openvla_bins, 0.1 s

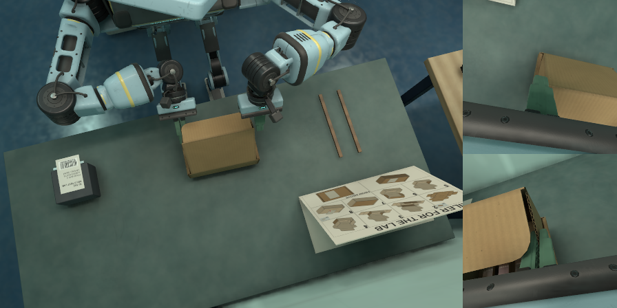R -147 -44 1071, 16 94 30, -98 17 -2, 2. L 80 -81 993, 5 54 84, -98 20 -7, 0. Base. Camera 1986, 1 -21 -98

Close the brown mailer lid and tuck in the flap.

128 128 128 128 128 128 0 119 134 136 129 128 128 0 128 128 128
